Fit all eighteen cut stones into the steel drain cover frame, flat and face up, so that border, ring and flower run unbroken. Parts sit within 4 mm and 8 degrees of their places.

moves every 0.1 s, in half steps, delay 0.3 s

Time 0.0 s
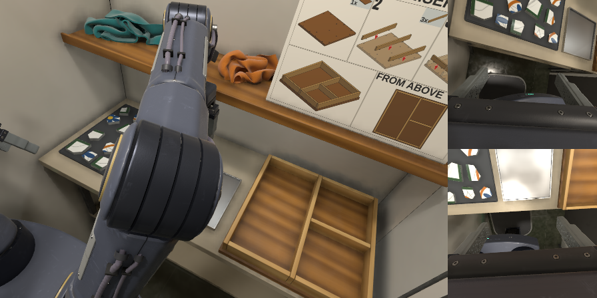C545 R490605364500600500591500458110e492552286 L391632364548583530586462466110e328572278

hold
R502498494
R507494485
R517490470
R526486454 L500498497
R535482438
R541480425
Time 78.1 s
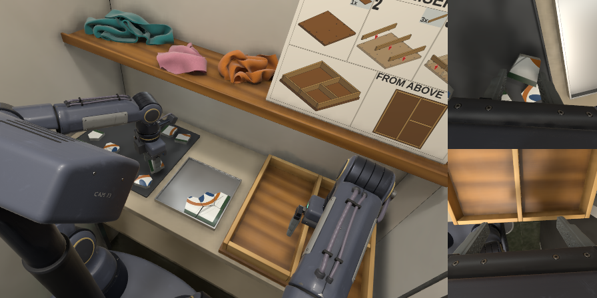C545 R568642317500600500591500458110e526604254 L461675395500600500565500424050e397603352

L542498436500462500500
L542498436500460500500
L540498439498460499500
L541500441498462499500
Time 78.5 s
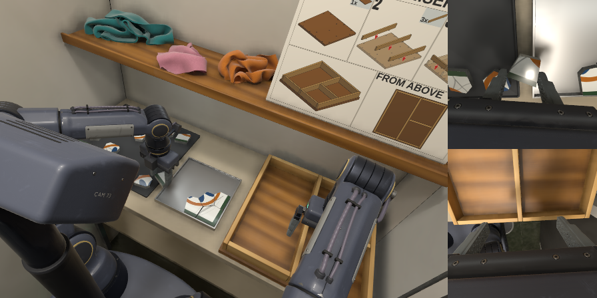C545 R568642317500600500591500458110e526604254 L470675382500600500584500445050e399603352

L540500445500464500500
L533500454500470500500e524502515
L524500465500478497500
L512502479500488497500
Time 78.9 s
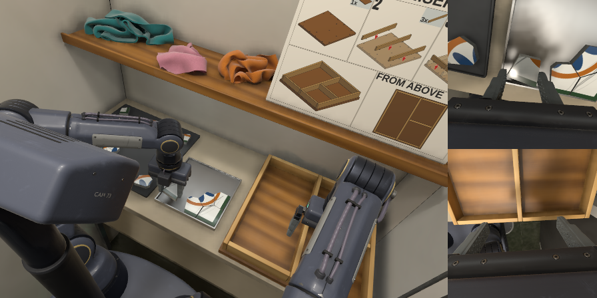C545 R568642317500600500591500458110e526604254 L479675369500600500596500471050e404602354

L502502491500496500500
hold
hold
hold
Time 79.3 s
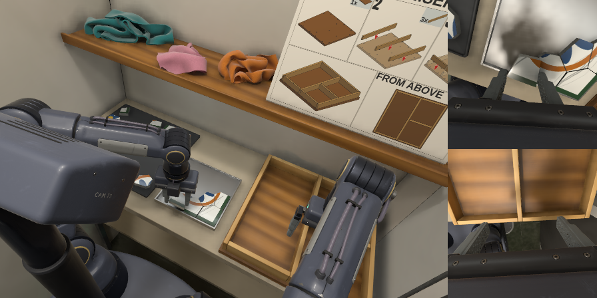C545 R569642317500600500591500458110e526604254 L485675361500600500599500488050e408602356

hold
hold
L497500500
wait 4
L496500499
L494500498501498498500
L496502499
L496504499
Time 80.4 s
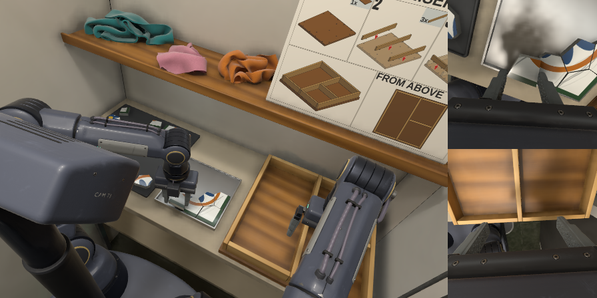C545 R569642317500600500591500458110e526604254 L485676361500600500599500488050e408602356

L498506499
L498504499
L498504499
L497504500
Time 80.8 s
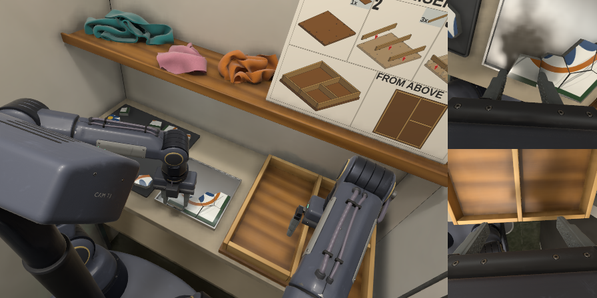C545 R569642317500600500591500458110e526604254 L484677361500600501599500489050e408602355

L497504500
hold
hold
L498500499
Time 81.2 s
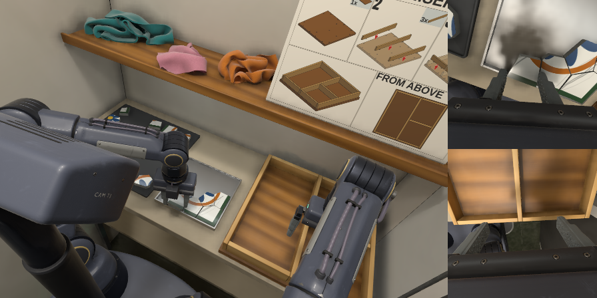C545 R569642317500600500591500458110e526604254 L484678361500600501599500489050e408602355

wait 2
L500498497
L501496496
hold
L500498497500500500515
L500500497499500502508
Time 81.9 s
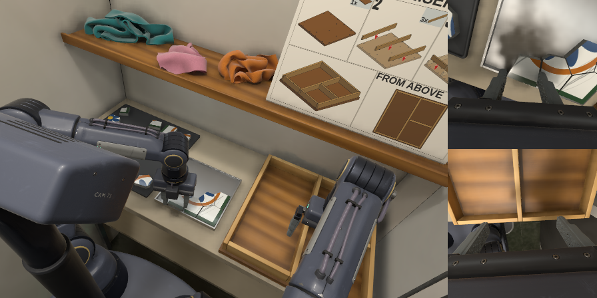C545 R569642317500600500591500458110e526604254 L484678361500600501599500489050e408602355

hold
hold
L498498499501500498496
hold
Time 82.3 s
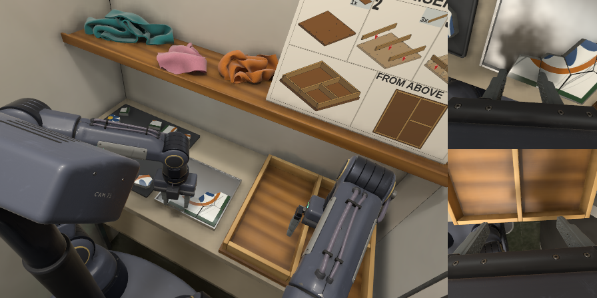C545 R569642317500600500591500458110e526604254 L485678361500600501599500489057e408602356

hold
hold
hold
L498500499500500500497
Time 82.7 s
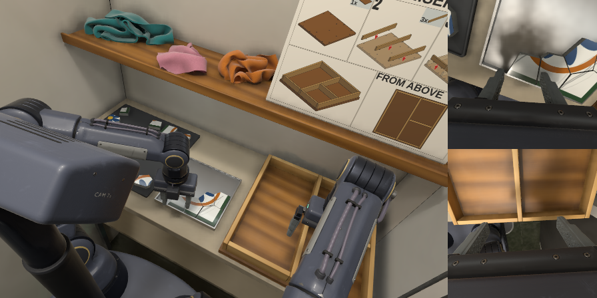C545 R569642317500600500591500458110e526604254 L485678361500600501599500489058e408602355

hold
hold
hold
hold
L499498502
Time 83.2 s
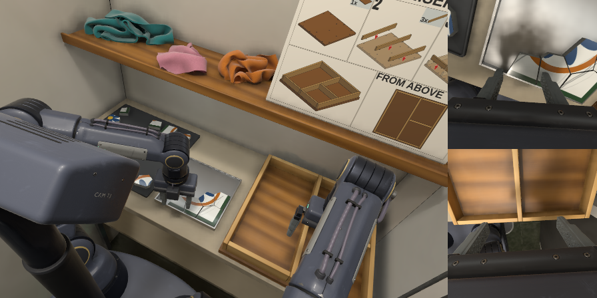C545 R569642317500600500591500458110e526604254 L485678361500600501599500489060e408602355

L499494502
L499490502
L495486503500498500500
L479482513500490500500
L459482528500482500504
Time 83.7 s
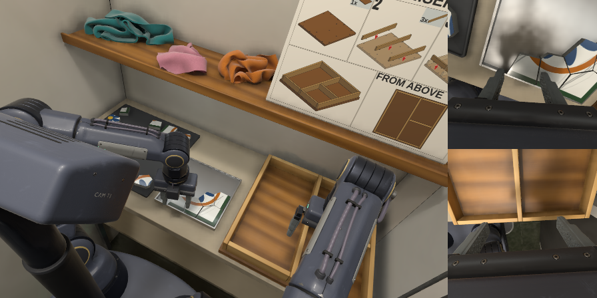C545 R569642317500600500591500458110e526604254 L485678361500600501599500489058e408602355

L439488545500474500500
L426492561500466500500
L421496567500464500500
L420498569500464500505
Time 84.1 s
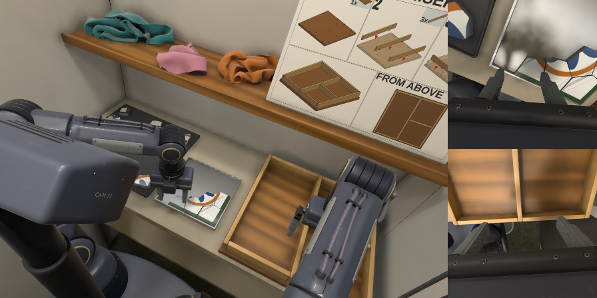C545 R569642317500600500591500458110e526604254 L480674364500600501600500496058e404602352

L421498567500462500505
L421498567500462500503
L419498566502464501500
L419498566502464501500
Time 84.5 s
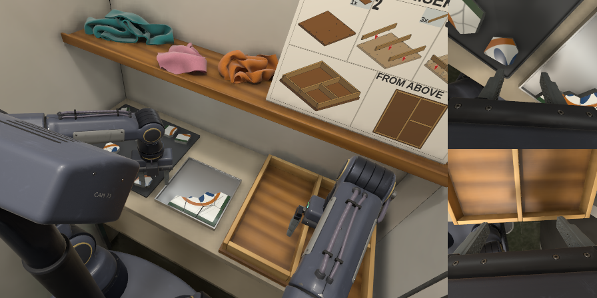C545 R568642317500600500591500458110e526604254 L464674378500600500598500521058e395602344

L421500567500464500500
L425500565500464500500
L425500562500464503500
L425502562500464503500
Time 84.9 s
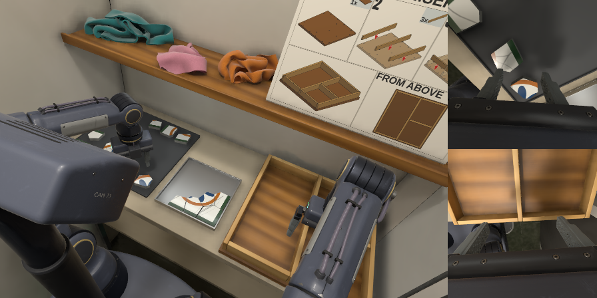C545 R568642317500600500591500458110e526604254 L447673392500600500588500547061e392602338

L422502565502464501500
L422500565502464501500
L421498564500464500500
L419500566500464500500
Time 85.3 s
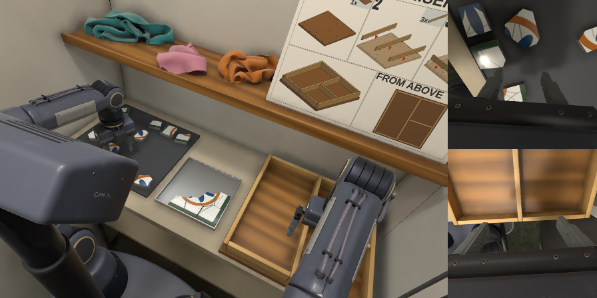C545 R568642317500600500591500458110e526604254 L431674406500600500572500569061e392602340

L422502565502466501500
L429504561502468501500
L447506545502474501500
L470508527502484501500
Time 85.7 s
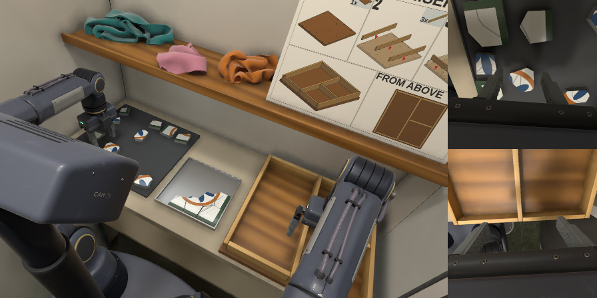C545 R568642317500600500591500458110e526604254 L414674420500600499551501586061e393603346

L486508514500492500500
L493504505
L497502500
hold
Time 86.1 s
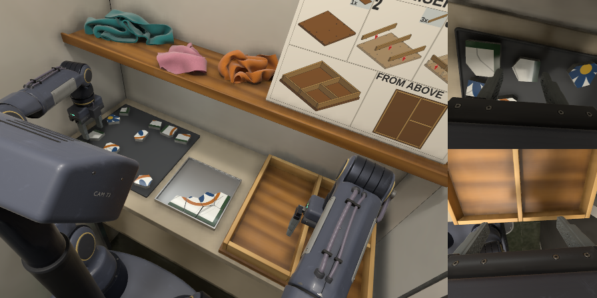C545 R568642317500600500591500458110e526604254 L402675430499600500534501594061e394605353

hold
hold
hold
hold
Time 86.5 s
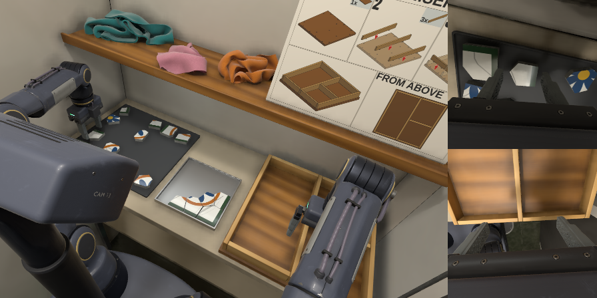C545 R568642317500600500591500458110e526604254 L402676431500600499533501594061e394605355

L503498497
hold
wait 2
L498502499
L500506500
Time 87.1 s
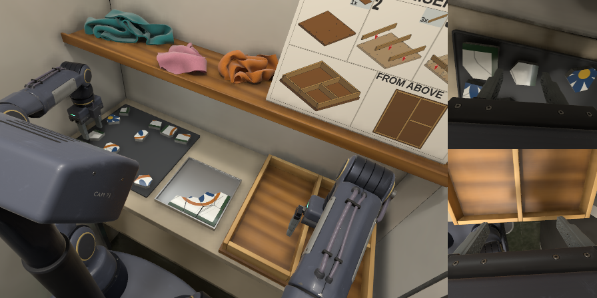C545 R568642317500600500591500458110e526604254 L402676431500600499533501594061e394605354

L500510500
L500512500503500500500
L498512499
L500508497
L500504497
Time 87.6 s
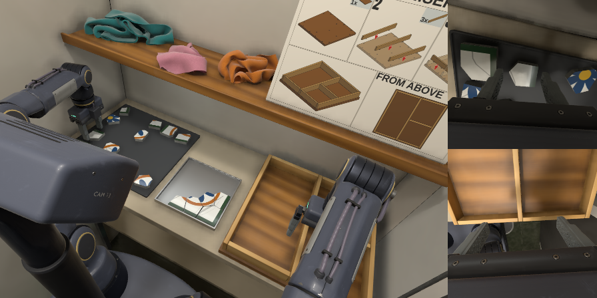C545 R568642317500600500591500458110e526604254 L402677431500600499533501594061e394605355

hold
hold
L500498500500500500496
hold
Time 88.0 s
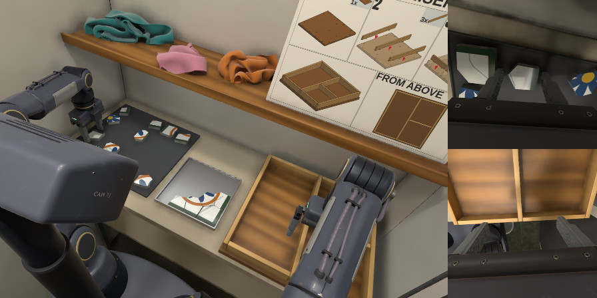C545 R568642317500600500591500458110e526604254 L402680431500600500533500594061e394605354

hold
hold
hold
L500498497500500500496
hold
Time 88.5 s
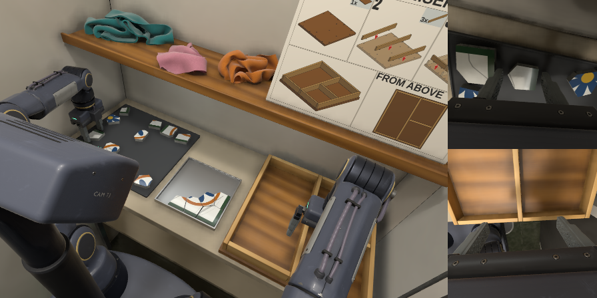C545 R568642317500600500591500458110e526604254 L402680431500600500533500594061e394605355

L498498499500500500496
hold
L498500499500500500496
hold
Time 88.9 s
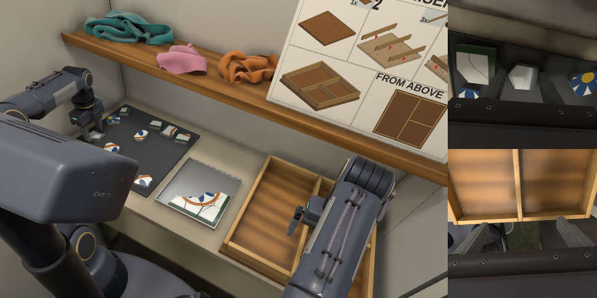C545 R568642317500600500591500458110e526604254 L402679431500600500533500594053e394605355

L500500497500500500496
hold
L500500497500500500496
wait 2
L500498500
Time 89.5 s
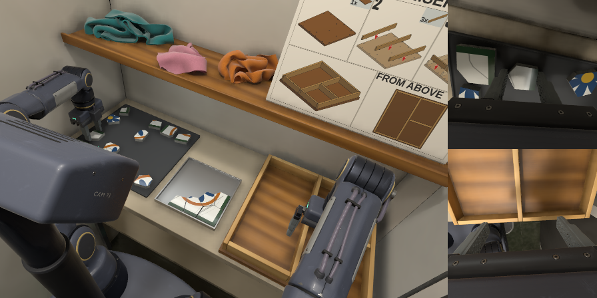C545 R568642317500600500591500458110e526604254 L402679431500600500533500594047e394605355

L500494500
L501488498
L503484497
L505480497500502500500
L514476493500506500500
L538476482500516500500
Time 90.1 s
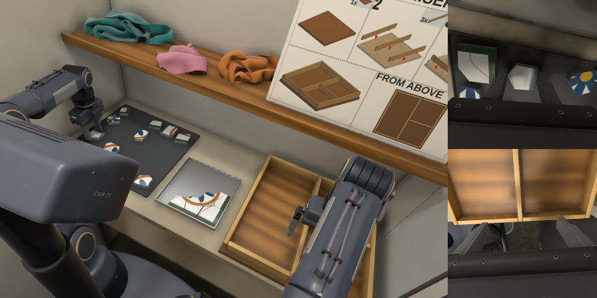C545 R568642317500600500591500458110e526604254 L402678431500600500533500594047e394605355

L565480471500526500500
L586486462500534500500
L595494457500536500500
L594498456500536500500
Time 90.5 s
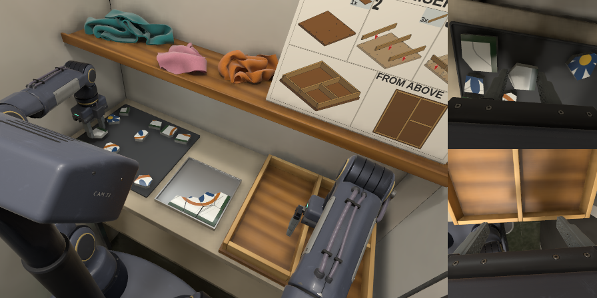C545 R568642317500600500591500458110e526604254 L408674429500600500540500591047e394605353

L593498457498538499500
L595500457498538499500
L595502457498538499500
L597500458501538498500
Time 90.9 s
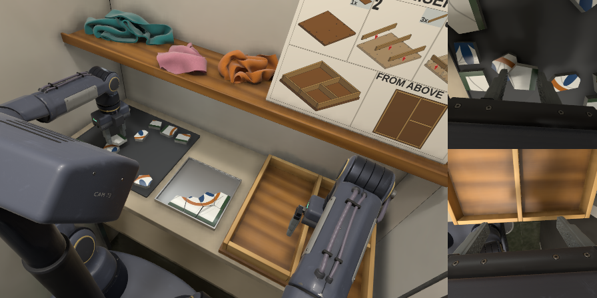C545 R568642317500600500591500458110e526604254 L428673420499600500564500577047e395603350

L596498460501538498500e515506526
L597496458500538500500
L594496459498538499500
L593496460498538499500
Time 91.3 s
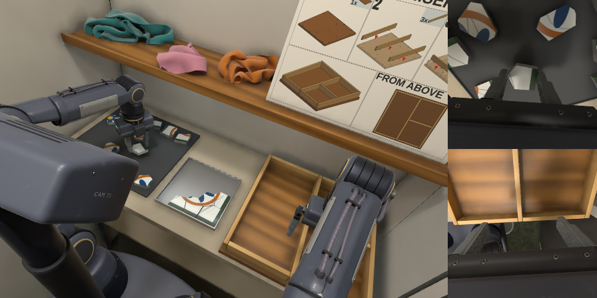C545 R568642317500600500591500458110e526604254 L449673412499600501583500556047e398603352

L593498460501538498500
L594500459501538498500
L591498459498538499500
L594498459498538499500
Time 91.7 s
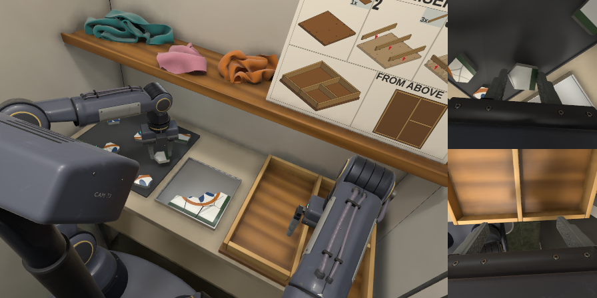C545 R568642317500600500591500458110e526604254 L469673403499600500595501530047e404605359

L597500458500538500500
L597500455501538498500
L595498454501538498500
L592498454501538498500
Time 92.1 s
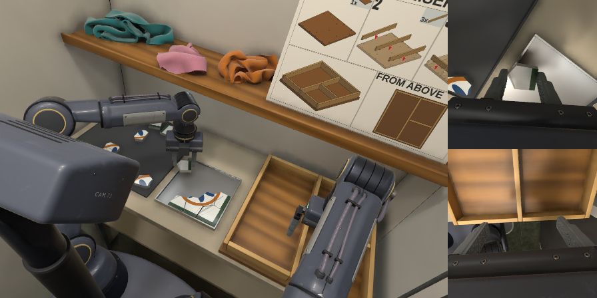C545 R569642317500600500591500458110e526604254 L490673395500600500600500503047e415607366

L587502458500536500500
L582506461498534499500e575530513
L571508468500530497500e565528510
L545508480501520498500
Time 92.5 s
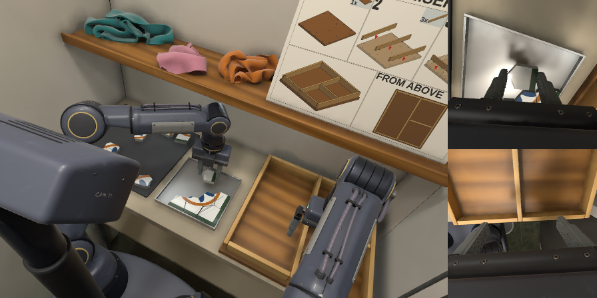C545 R569642317500600500591500458110e526604254 L508673387500600501598500478047e432611371

L522506489
L507506495500502500500
L498504499
L497502500
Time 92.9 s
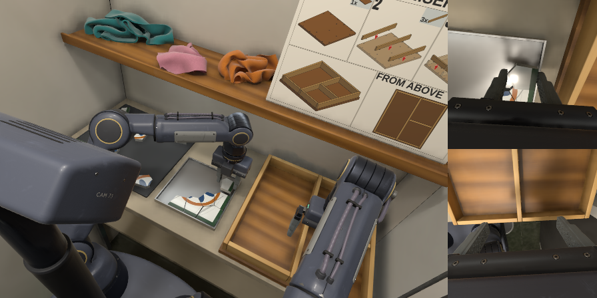C545 R569642317500600500591500458110e526604254 L524675380500600501590500457047e446616372

hold
hold
hold
hold
L494498501
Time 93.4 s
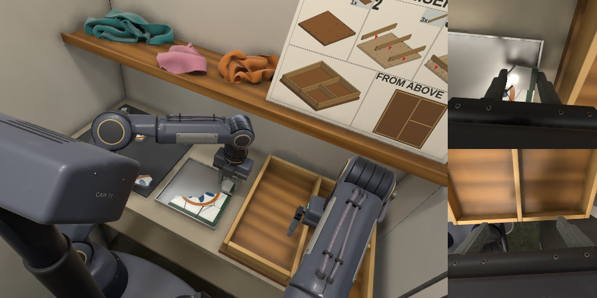C545 R569642317500600500591500458110e526604254 L524676380500600500590500457047e447617372

hold
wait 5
L498502499
L498504499
L496504499
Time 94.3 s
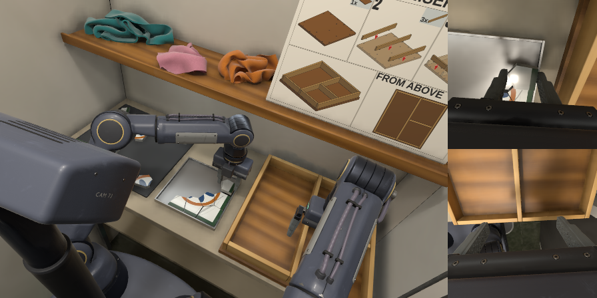C545 R569642317500600500591500458110e526604254 L524676380500600500590500457047e446617373

L496504499
L496504499
L498504499
L498502499
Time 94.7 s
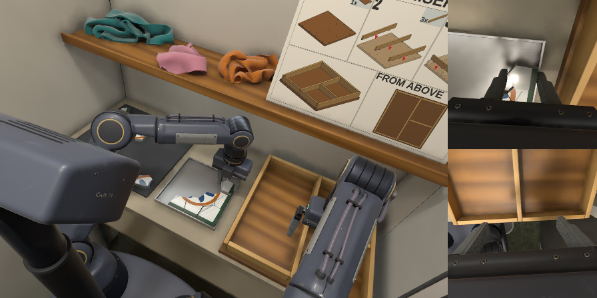C545 R569642317500600500591500458110e526604254 L524677380500600500590500457047e446617373

L498502499
L498504499
hold
L497502500
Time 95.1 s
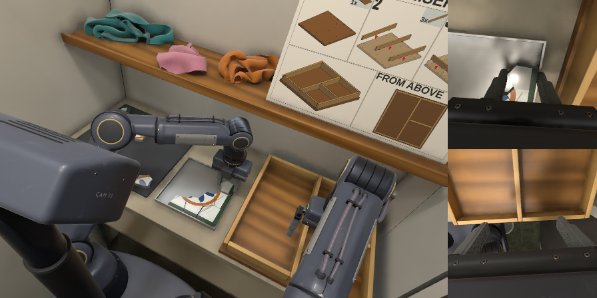C545 R569642317500600500591500458110e526604254 L524678380500600500590500457047e446617373

hold
hold
hold
L498496496
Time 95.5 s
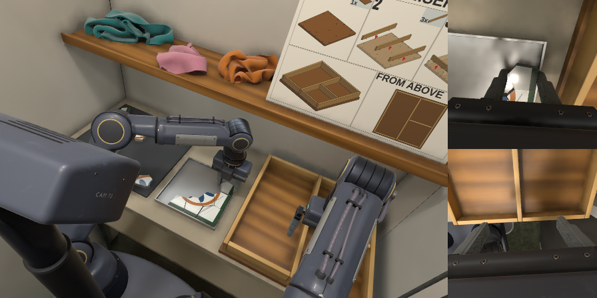C545 R569642317500600500591500458110e526604254 L524679380500600500590500457047e446617373

L500496497
hold
L498500499500502500500
hold
L498498499
hold
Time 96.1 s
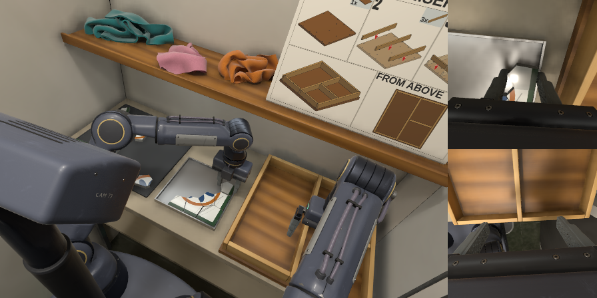C545 R569642317500600500591500458110e526604254 L524679380500600500590500457047e446617373

hold
L498498499501500498514
L498498499501500498508
hold
hold
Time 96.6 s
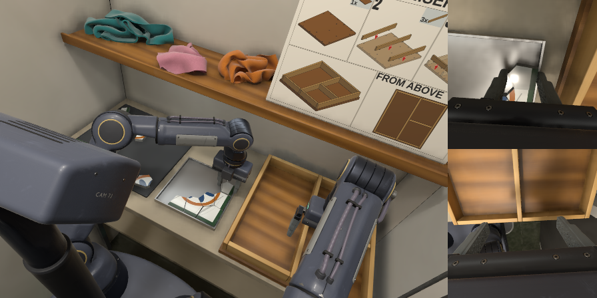C545 R569642317500600500591500458110e526604254 L524679380500600500590500456047e447617373

hold
hold
hold
hold
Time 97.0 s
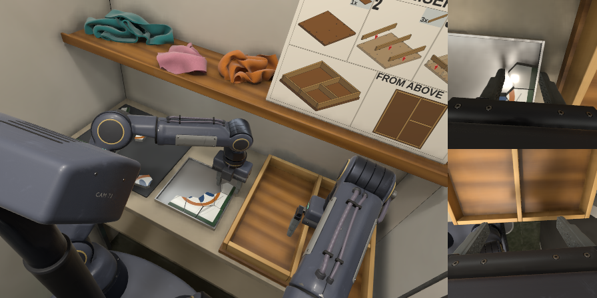C545 R569642317500600500591500458110e526604254 L524679380500600501590500456055e446617373

L497498500
L497494500
L497490500
L493486499
L476480501500506500500
L455478507498512499504
L429484511498518499500
L409492516500524500509
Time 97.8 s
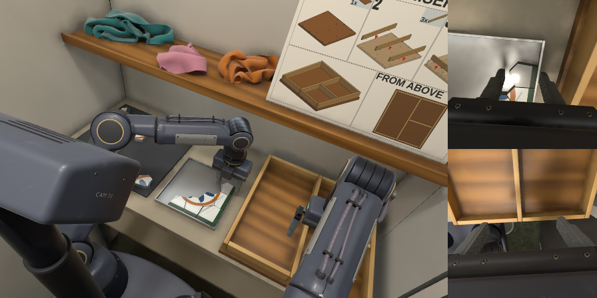C545 R569642317500600500591500458110e526604254 L524677380500600501590500456055e446616372

L399496515500526500500
L395498517499528502513e404482490
L396498515499528502500e410484483
L398500517502528501500e412484471
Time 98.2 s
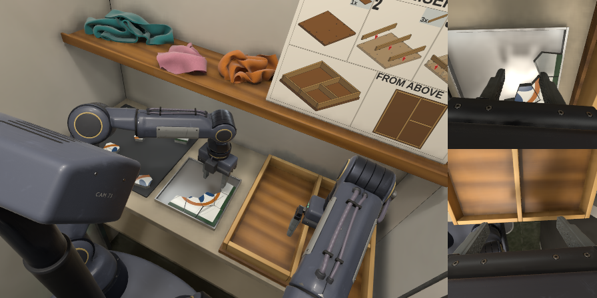C545 R569642317500600500591500458110e526604254 L510674382501600500583500445056e432612372

L398498514502526501500
L400498514499526502500
L400498514499526502500
L400498511500526500505
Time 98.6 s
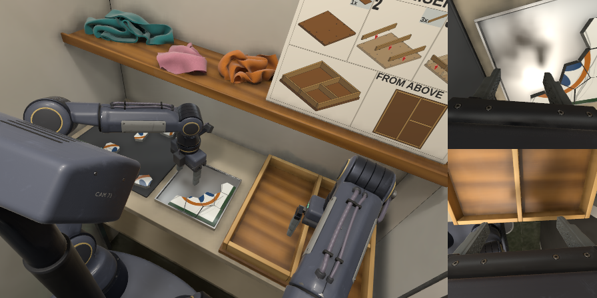C545 R569642317500600500591500458110e526604254 L491674386501600500572500430069e412608367

L402498512500528500500
L399498515500528500500
L403502516502526501500
L408504517500524503505
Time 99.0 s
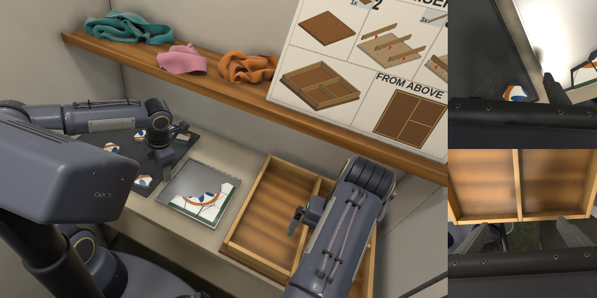C545 R568642317500600500591500458110e526604254 L467674389501600500555500416069e397604354

L430506512499518502497
L458506507500512500500
L477506502
L490504500
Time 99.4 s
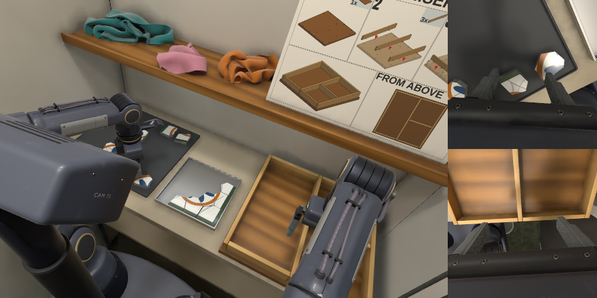C545 R568642317500600500591500458110e526604254 L446674392501600500537500407074e392602338

hold
L500500500500502500500
L500500500
hold
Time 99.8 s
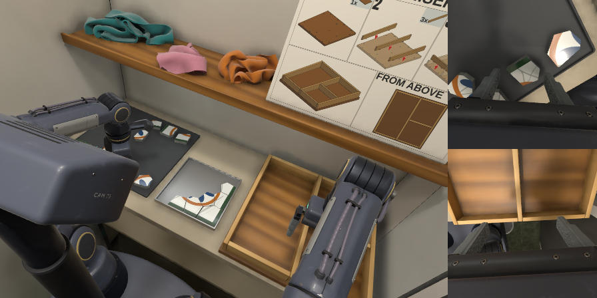C545 R568642317500600500591500458110e526604254 L440676393501600500532500405071e391601334

hold
hold
hold
L501500498
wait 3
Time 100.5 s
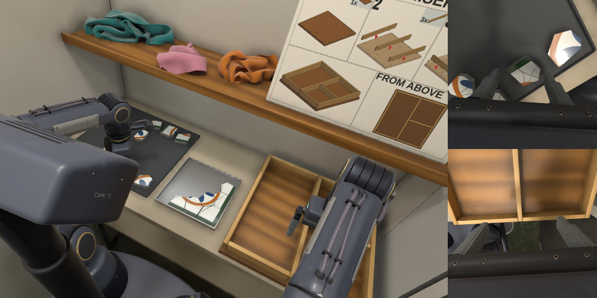C545 R568642317500600500591500458110e526604254 L440676393501600500532500405071e391601334

L498504499
L498508499
L500512497
L500514497
L498512499
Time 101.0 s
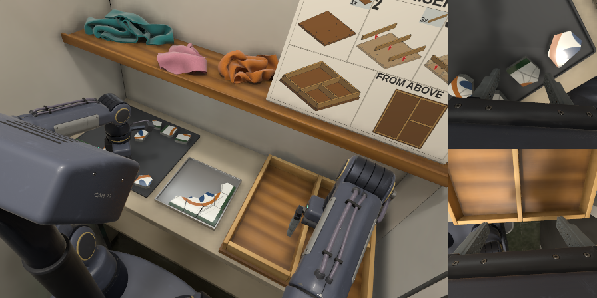C545 R568642317500600500591500458110e526604254 L440677393501600500532500405071e391601334

L500508500
L500504500
hold
hold
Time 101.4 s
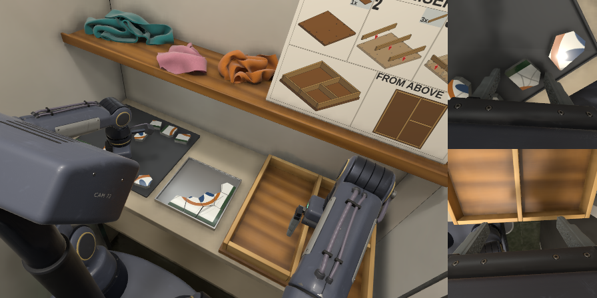C545 R568642317500600500591500458110e526604254 L440679393501600500532500405071e391601335

L498500499502500501496
hold
L500498497500500500500
L498498499500500500496
hold
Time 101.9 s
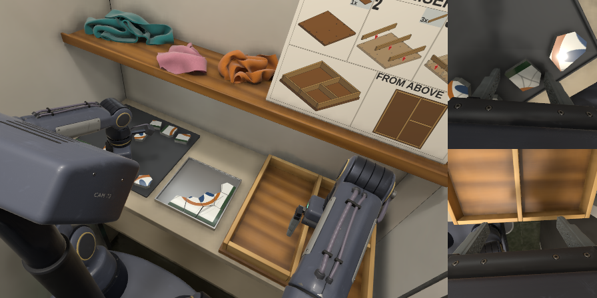C545 R568642317500600500591500458110e526604254 L440680393501600500532500405071e391601335

L500500500500500500496
hold
L498498499500500500496
L498498499
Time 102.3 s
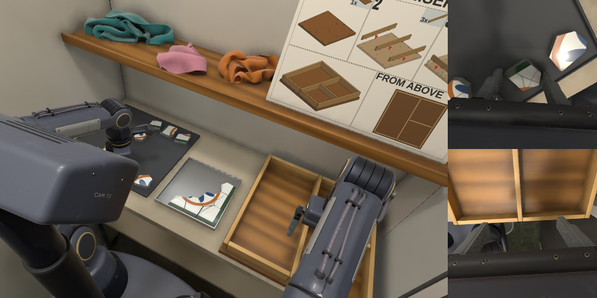C545 R568642317500600500591500458110e526604254 L440680393500600501531501405064e391601335

L498500499500500500496
hold
L498498499500500500496
hold
